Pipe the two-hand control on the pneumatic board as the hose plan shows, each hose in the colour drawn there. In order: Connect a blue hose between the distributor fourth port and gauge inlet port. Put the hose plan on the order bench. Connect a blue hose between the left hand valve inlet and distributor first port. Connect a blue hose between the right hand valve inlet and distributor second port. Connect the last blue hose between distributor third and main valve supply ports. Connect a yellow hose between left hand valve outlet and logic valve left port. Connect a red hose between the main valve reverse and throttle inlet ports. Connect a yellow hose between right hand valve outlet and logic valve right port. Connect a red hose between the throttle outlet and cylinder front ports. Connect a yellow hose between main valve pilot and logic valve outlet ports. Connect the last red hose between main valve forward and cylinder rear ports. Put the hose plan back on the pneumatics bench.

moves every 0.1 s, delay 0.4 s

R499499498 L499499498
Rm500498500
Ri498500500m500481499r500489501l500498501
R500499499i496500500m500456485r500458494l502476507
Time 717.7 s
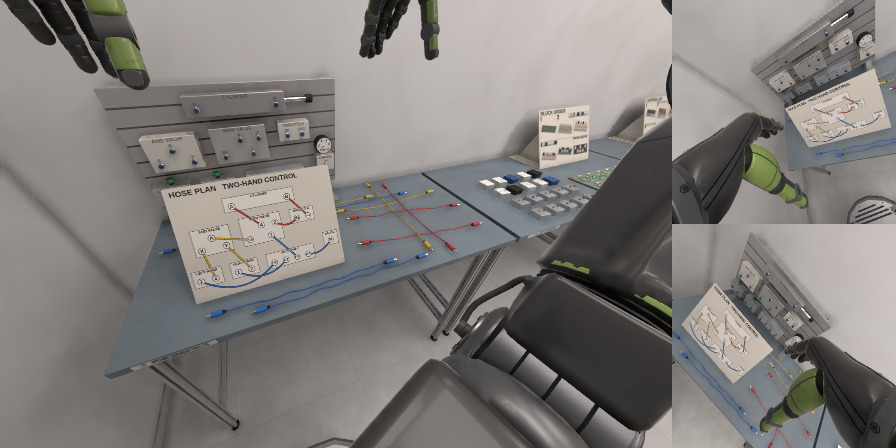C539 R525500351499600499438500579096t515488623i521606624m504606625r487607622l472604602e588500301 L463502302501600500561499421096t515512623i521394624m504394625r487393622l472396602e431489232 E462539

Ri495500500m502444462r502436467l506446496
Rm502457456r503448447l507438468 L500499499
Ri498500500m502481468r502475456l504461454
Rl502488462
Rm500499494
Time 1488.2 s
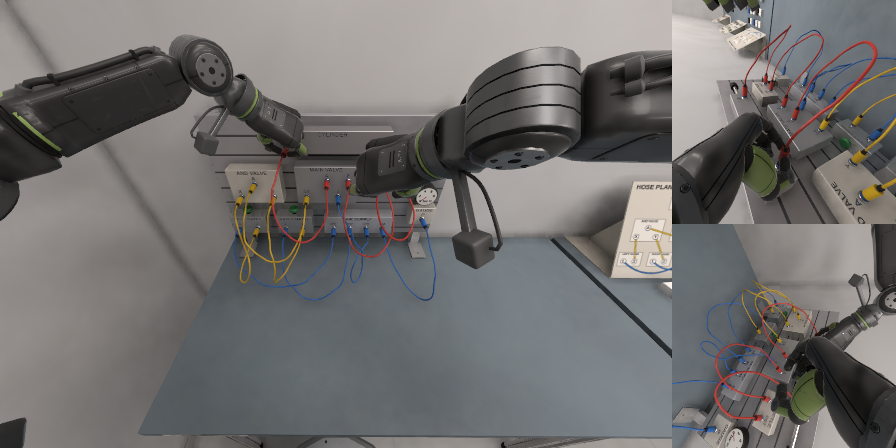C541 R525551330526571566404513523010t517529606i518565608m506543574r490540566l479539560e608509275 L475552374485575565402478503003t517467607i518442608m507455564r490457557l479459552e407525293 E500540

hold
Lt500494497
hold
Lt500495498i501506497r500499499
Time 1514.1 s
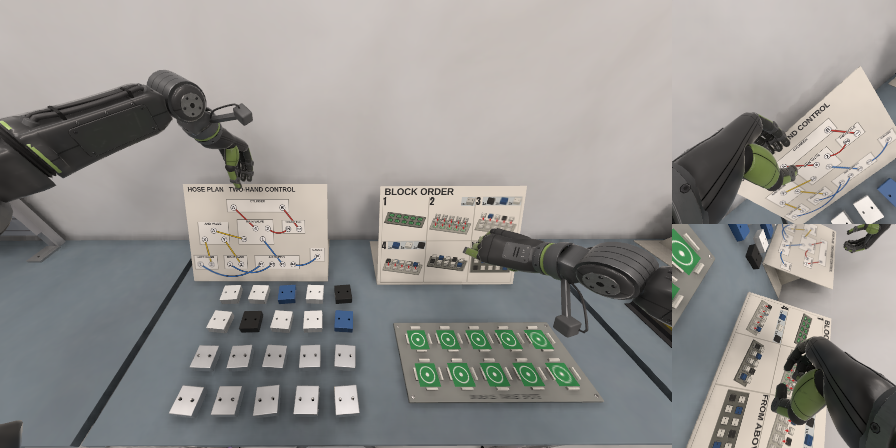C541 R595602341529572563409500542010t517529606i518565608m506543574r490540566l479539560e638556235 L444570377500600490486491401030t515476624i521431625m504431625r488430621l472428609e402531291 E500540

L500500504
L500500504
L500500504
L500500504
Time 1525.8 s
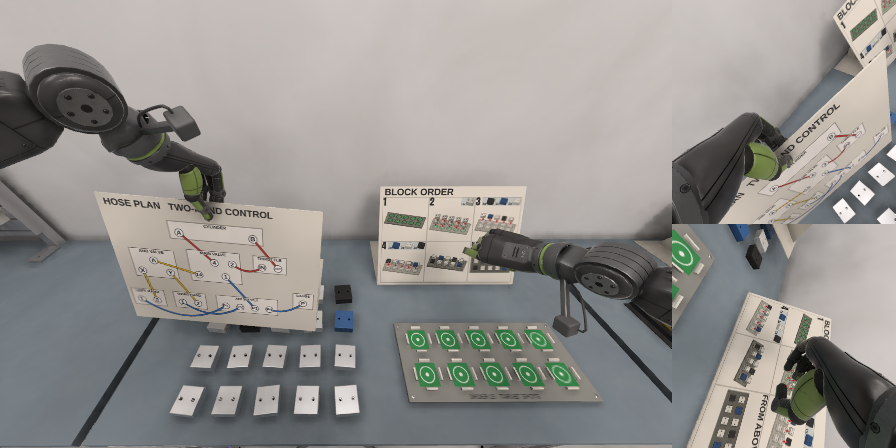C541 R595602341529572563409500542010t517529606i518565608m506543574r490540566l479539560e638556236 L445563333497599484475484404000t514459624i522446626m505448625r487450621l473449608e383530269 E500540

B491512499
Lt502471485i496516492 B484522499
B478530499
L494498495i498518491 B472537499
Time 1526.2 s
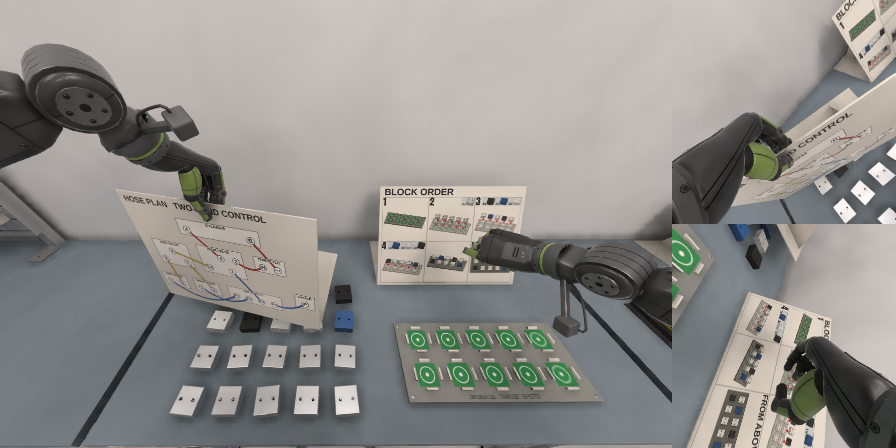C541 R595602341529572563409500542010t517529606i518565608m506543574r490540566l479539560e638556236 L445563333497599484474484405000t514460624i526448625m505448625r488448622l473448609e383530269 E500540

Lt502472486i501519491 B467543498
B464548498
B462552497
B460554497
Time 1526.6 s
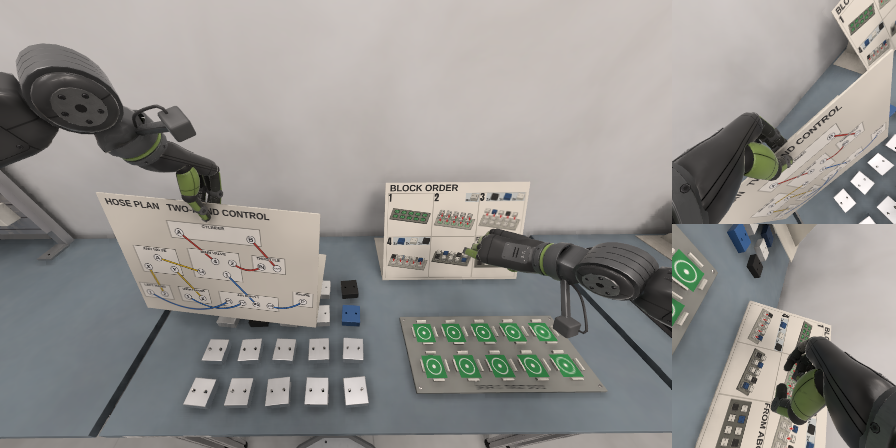C541 R594603340529572563409499542010t517529606i518565608m506543574r490540566l479539560e634556233 L444563332497599483475483405000t514459624i520446626m505448625r488450621l473449608e379530265 E500540

Li498517492 B459555497
B460554498
B462552498
Lt498471485i493514494 B465547498
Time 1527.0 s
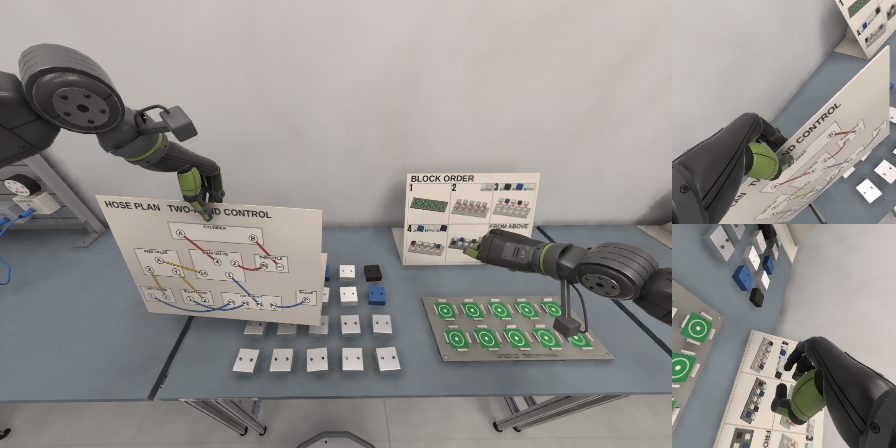C541 R594602341529572563409500542010t517529606i518565608m506543574r490540566l479539560e638556236 L445563332497599484475484405000t516459624i522446625m505448625r488451621l473449608e382530269 E500540

B468543498
B473536499
Li496517492 B478529499
Lt500472486i498519491 B484520499
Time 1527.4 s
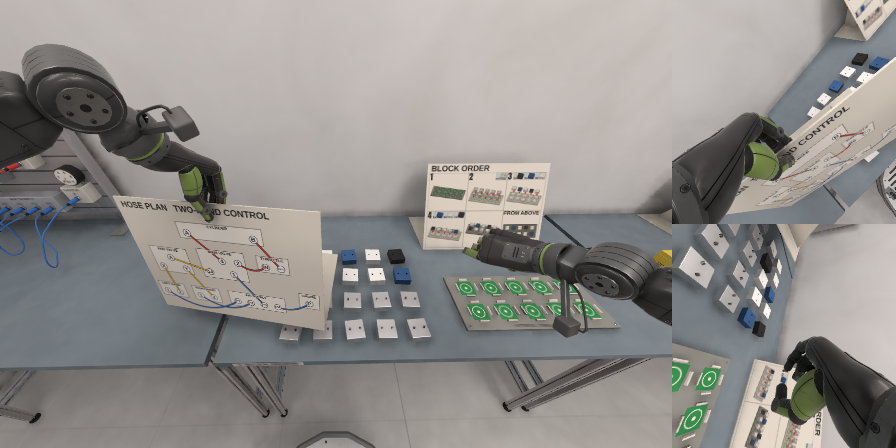C540 R595602341529572563409500542010t517529606i518565608m506543574r490540566l479539560e639556236 L445563333497599484475484405000t517460624i528448625m505448625r488449621l473449608e384530270 E500540

Li500521490r500502499 B491512499
B497505500
B500504500
B501508500
